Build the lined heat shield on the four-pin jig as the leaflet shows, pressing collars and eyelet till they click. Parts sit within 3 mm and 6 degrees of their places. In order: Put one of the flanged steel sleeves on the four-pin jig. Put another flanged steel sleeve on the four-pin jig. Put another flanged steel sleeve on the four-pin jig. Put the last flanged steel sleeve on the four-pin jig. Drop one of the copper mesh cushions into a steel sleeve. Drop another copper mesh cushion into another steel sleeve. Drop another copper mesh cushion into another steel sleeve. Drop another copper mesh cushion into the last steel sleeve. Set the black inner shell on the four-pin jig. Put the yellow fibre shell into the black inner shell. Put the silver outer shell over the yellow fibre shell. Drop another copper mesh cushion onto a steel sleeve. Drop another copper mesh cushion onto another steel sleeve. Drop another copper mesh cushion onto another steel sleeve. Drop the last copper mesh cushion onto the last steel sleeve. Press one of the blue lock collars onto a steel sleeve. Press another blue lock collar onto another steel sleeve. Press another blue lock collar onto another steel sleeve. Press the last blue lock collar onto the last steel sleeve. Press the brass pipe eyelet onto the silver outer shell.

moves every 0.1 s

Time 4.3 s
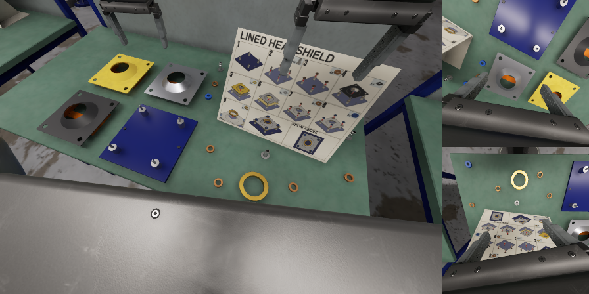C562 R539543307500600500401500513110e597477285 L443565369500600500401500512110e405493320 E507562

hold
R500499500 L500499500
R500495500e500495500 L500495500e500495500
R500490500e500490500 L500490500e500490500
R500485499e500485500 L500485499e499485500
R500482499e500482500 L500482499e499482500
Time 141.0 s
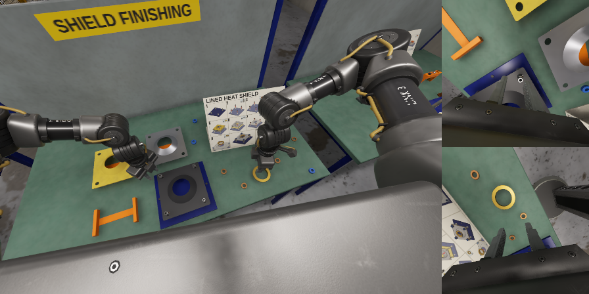C558 R536647319500600500499500400042e585550339 L419664318500600500544500590035e372562300 E490558

L450500520e476492480
L449500519e479493481
L449501519e482493483
L449501519e485494485
L449500520e489495489
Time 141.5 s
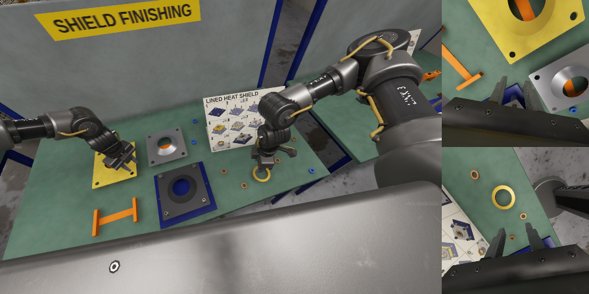C558 R536647319500600500499500400042e586550339 L393664328500600500544500590035e362558291 E490558

L450500519500500500500e493497493
L450500520e496498495
L449500520e499500499
L450500519e502501501
L452500518e506501506
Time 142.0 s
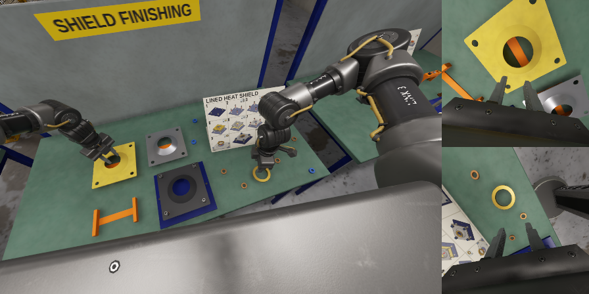C558 R536647319500600500499500400042e585550339 L367664339501600500544500590035e361558289 E490558

L463500515e507504506
L474500510e506504506
L487500505500501501500
L494499502
hold
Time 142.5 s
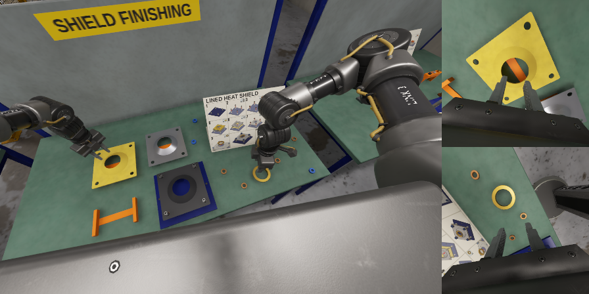C558 R536647319500600500499500400042e585549339 L357664342500600500545500589035e363559292 E490558

hold
hold
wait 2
L501511500
L501523499
L502532499501500500500
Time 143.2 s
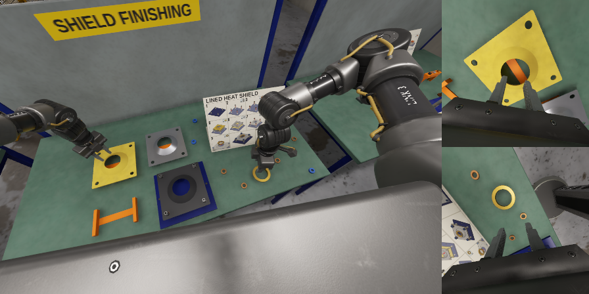C558 R536647319500600500499500400042e585549339 L357668342500600500545500590035e365562293 E490558

L501532499
L500529499
L500523500
L500513500
L501504500500500500528
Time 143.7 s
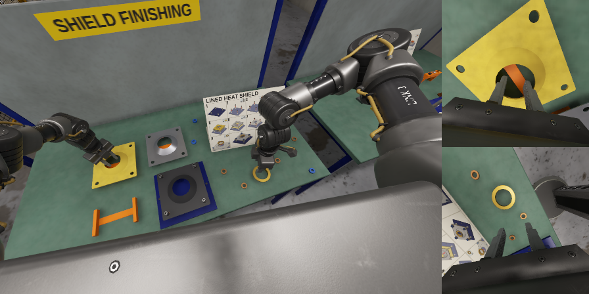C558 R536647319500600500499500400042e585549339 L358681342500600500545500590035e369572294 E490558

hold
hold
hold
hold
hold
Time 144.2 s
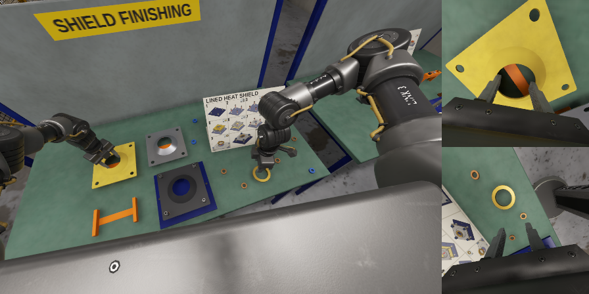C558 R536647319500600500499500400042e585549339 L358681342500600500544500590059e369572294 E490558

hold
L500500500
L500498500
L500489500
L501477499
L510465496
L521459491
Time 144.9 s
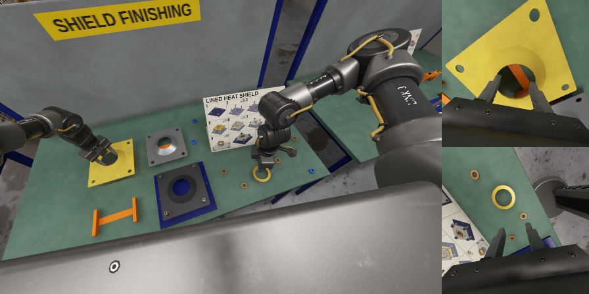C558 R536647318500600500499500400042e586549339 L359673341500600500544500590059e365566292 E490558

L534462486
L543470482e487476490
L549477481e493482495
L551482481e497486497
L552487481
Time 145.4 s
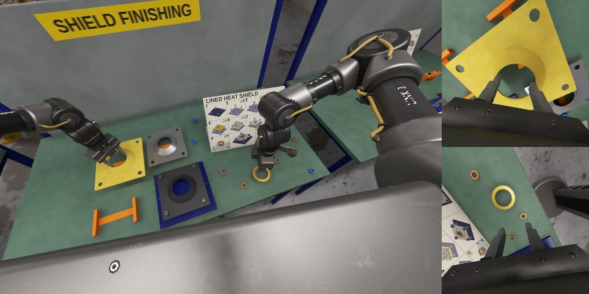C558 R536647319500600500499500400042e585550339 L383658332500600501544499590059e358554287 E490558

L553491481
L554495480
L554497480
L554498481
L554500481e524505523
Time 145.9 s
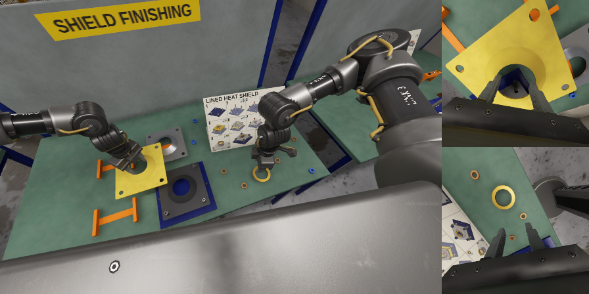C558 R536647319500600500499500400042e585550339 L410656322500600501544499590059e364555293 E490558

L554502481e528507525
L553504480e530509525
L553506480e534513525
L552508479e540513526
L552508479
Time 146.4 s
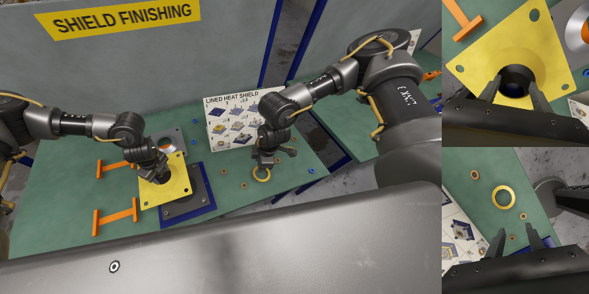C558 R536647319500600500499500400042e585550339 L437659312500600500544500590059e381560306 E490558

L549508481
L540507484
L527505489
L514502494
L505501498
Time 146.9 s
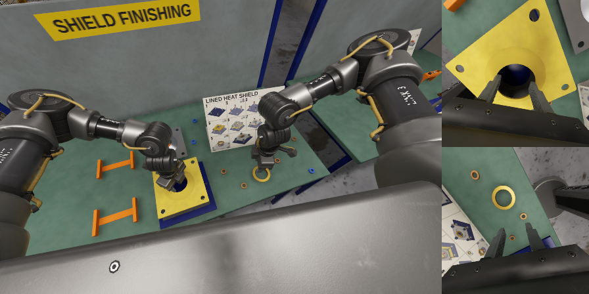C558 R536647319500600500499500400042e585550339 L452661305500600500544500590059e397566313 E490558

hold
hold
hold
hold
hold
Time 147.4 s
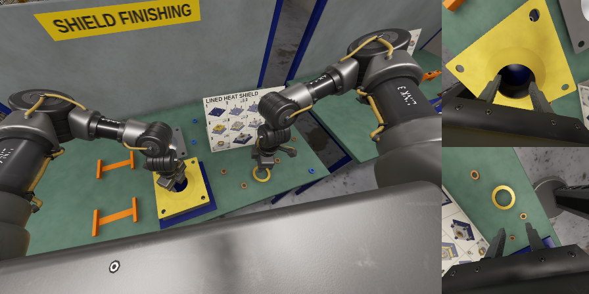C558 R536647319500600500499500400042e585550339 L452661305500600500544500590059e398566313 E490558

hold
L499506499
L499513499
L500516498
L500514499
L500511500
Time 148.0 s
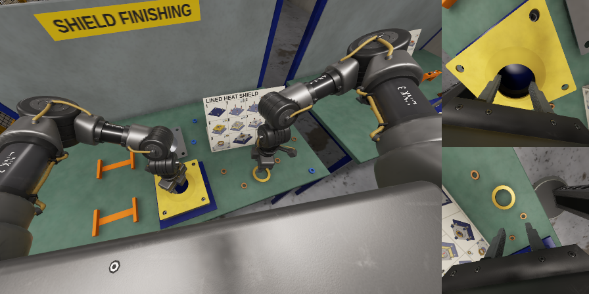C558 R536647319500600500499500400042e585550339 L452667305500600500544500590059e398571312 E490558

L500508500
L500504500
hold
hold
hold
L500500500
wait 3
L501500499
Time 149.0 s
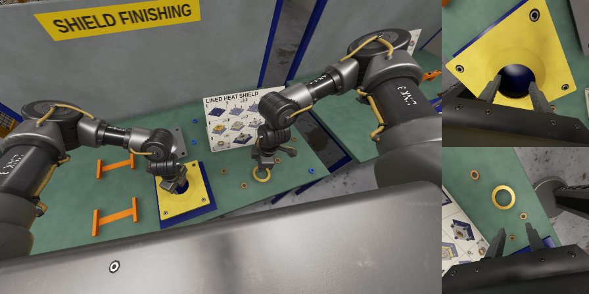C558 R536647319500600500499500400042e585550339 L452669305500600500544500590059e398573312 E490558

L501501499
L501504500
L500507500
L500509500
L500509500
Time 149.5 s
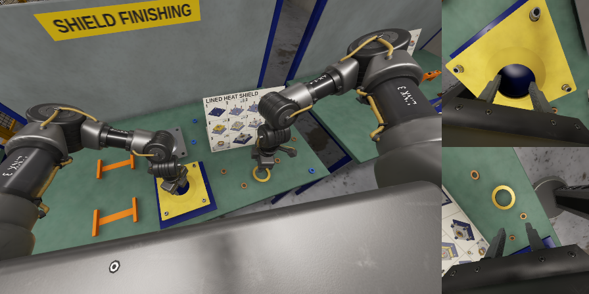C558 R536647319500600500499500400042e585550339 L452672305500600500544500590059e398575311 E490558

L500507500
hold
hold
L500502500500500500490
L500502500500500500490
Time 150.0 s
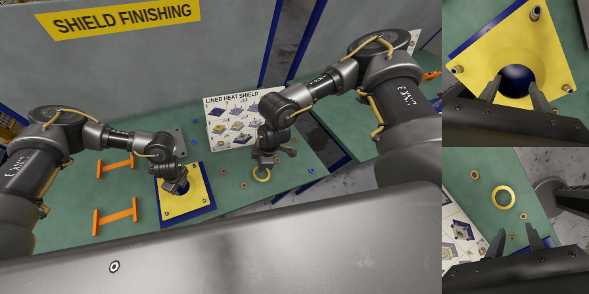C558 R536647319500600500499500400042e585550339 L452673305500600500544500590059e398576311 E490558

L500502500500500500490
L501502502501500500492
hold
hold
hold
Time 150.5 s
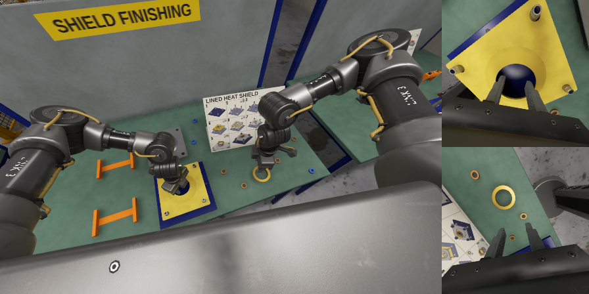C558 R536647318500600500499500400042e585550339 L452674305500600500545500590042e399576311 E490558

hold
hold
L500499500
L500496500
L499487501
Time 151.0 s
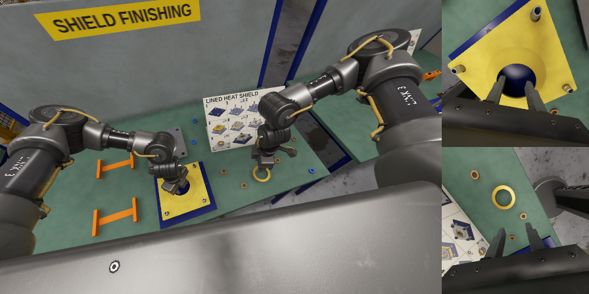C558 R536647319500600500499500400042e585550339 L452673305500600500545500589042e399576311 E490558

L498478503500500500493
L492473516e491473504
L484476530e484471501
L478485543500500500504e481478497
L474496549e485487496
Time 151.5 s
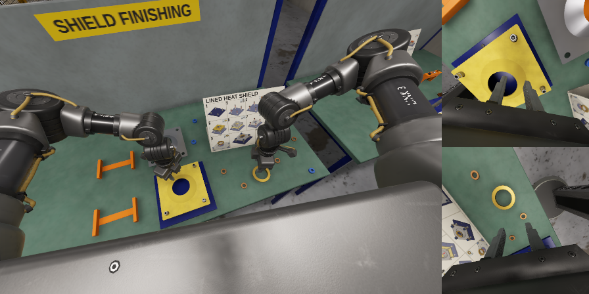C558 R536647319500600500499500400042e585550339 L446663316500600500545500589035e393565312 E490558

L474501551e490491497
L473502552e495492499
L474501552
L474501551
L474501551
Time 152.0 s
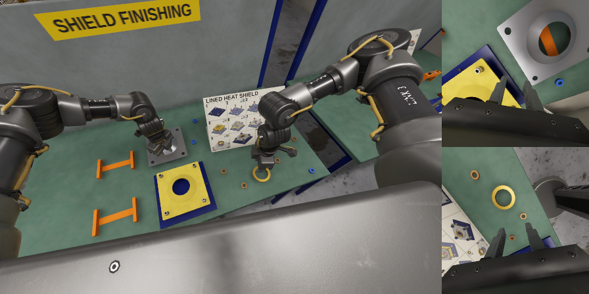C558 R536647319500600500499500400042e585549339 L432663345500600500545500589035e392561312 E490558

L474502551
L474502551
L475502548
L481501538501500500500
L487501527
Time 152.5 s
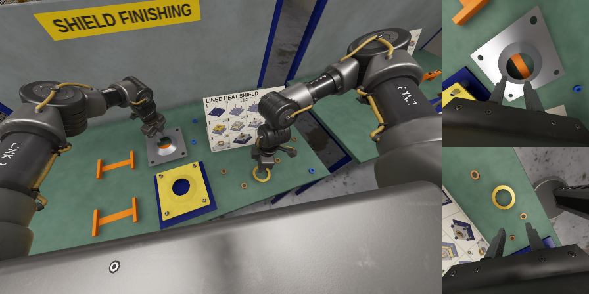C558 R536647318500600500499500400042e585549339 L420664368501600500545500589035e404564316 E490558

L493501515
L497500506
hold
hold
hold
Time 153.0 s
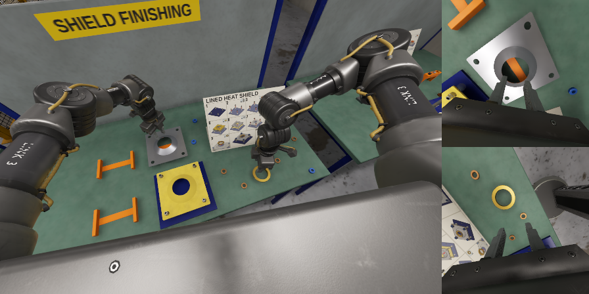C558 R536647319500600500499500400042e585549339 L419664371500600500545500589035e408565317 E490558

hold
hold
L500511499
L500523499
L500533499
L500533501
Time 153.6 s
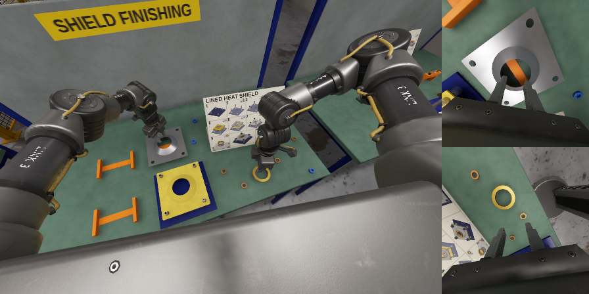C558 R536647319500600500499500400042e585549339 L419670371500600500545500590035e413571317 E490558

L500530500500499500500
L501523500
L501513500
L500505500500500500528
hold
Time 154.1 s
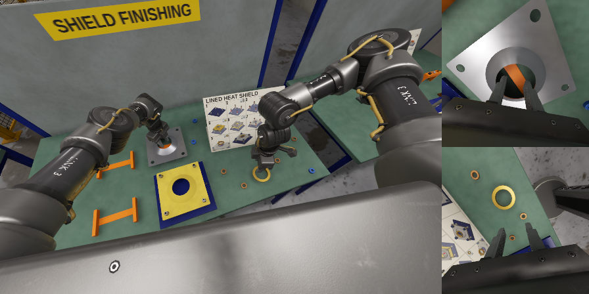C558 R536647319500600500499500400042e585549339 L419682370501600500544500590035e423582315 E490558

L500500500
hold
hold
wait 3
L500498500
L500489500
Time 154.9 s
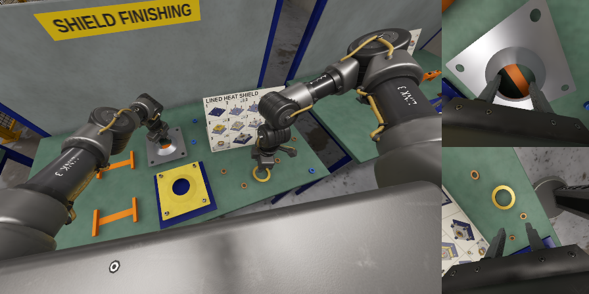C558 R536647319500600500499500400042e585549339 L419682370501600500544500590059e423582315 E490558

L500478498
L502464492
L506455484
L512455474e449460494
L516461464
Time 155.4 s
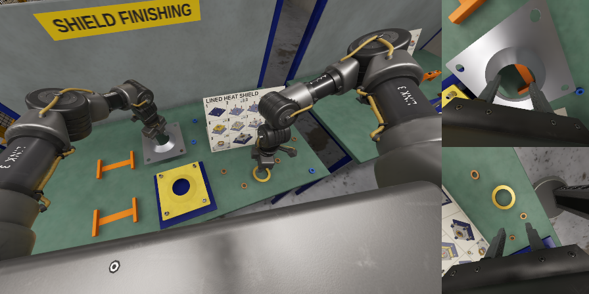C558 R536647318500600500499500400042e586550339 L422665365500600500544500590059e402565315 E490558

L520470456
L521477453
L523489451
L525497450
L527504449e497505498
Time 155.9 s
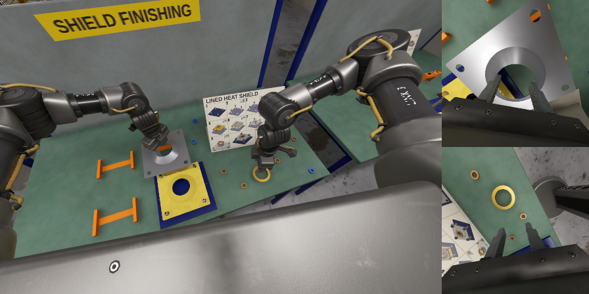C558 R536647319500600500499500400042e585550339 L431655344500600501544499590059e387560310 E490558

L527508449
L527509451
L528509451
L528508452e518508507
L526508454e521508508
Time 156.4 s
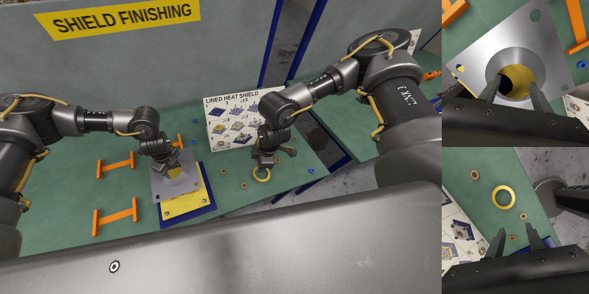C558 R536647319500600500499500400042e585549339 L445659319501600501544499590059e391565311 E490558

L520506464
L514504474e516505505
L507502486e511496505
L503501495e508494504
Le504496502
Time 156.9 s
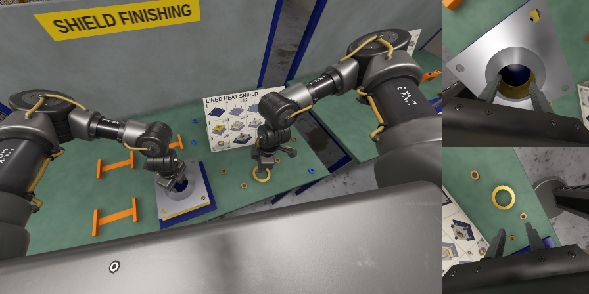C558 R536647319500600500499500400042e585550339 L452662306501600500544500590059e398566313 E490558

L500499500
hold
hold
hold
L499506499
L498512499
